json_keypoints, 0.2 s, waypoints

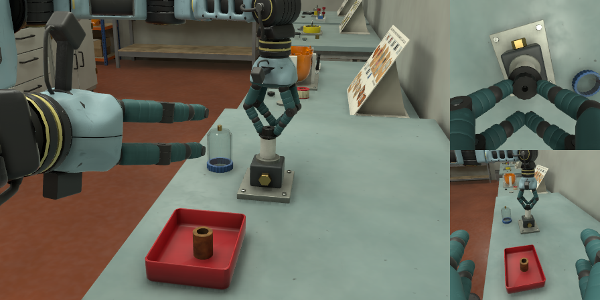R 573 -168 263, -2 97 -24, 100 2 -1, 112, tips 19 -66 131, 19 66 131, -19 66 131, -19 -66 131. L 577 296 125, 0 0 -100, -100 8 0, 19, tips 19 17 130, 19 -18 131, -19 -6 127, -19 6 126. Base. Camera 834 -560 410, -36 86 -35, 92 38 0
{"right": {"points": [575.5, -284.5, 291.9, 506.7, -169.5, 264.0, 638.4, -166.4, 263.0], "thumb": [18.6, -65.9, 131.2], "index": [18.6, 65.7, 131.2], "middle": [-18.6, 65.7, 131.2], "ring": [-18.6, -65.7, 131.2]}, "left": {"points": [576.8, 296.7, 245.0, 557.5, 297.9, 125.0, 596.6, 294.8, 125.1], "thumb": [18.5, 17.5, 130.3], "index": [18.6, -17.9, 130.6], "middle": [-18.6, -6.0, 126.8], "ring": [-18.6, 6.0, 126.4]}, "base": [0.0, 0.0, 0.000]}

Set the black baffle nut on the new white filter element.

{"right": {"points": [575.4, -284.3, 292.1, 506.7, -169.3, 264.1, 638.3, -166.3, 262.9]}, "left": {"points": [576.7, 295.4, 243.9, 564.5, 296.4, 123.9, 588.6, 294.8, 123.9], "thumb": [18.5, 9.5, 127.8], "index": [18.6, -4.4, 126.1], "middle": [-18.6, -2.0, 124.8], "ring": [-18.6, 1.5, 124.4]}}
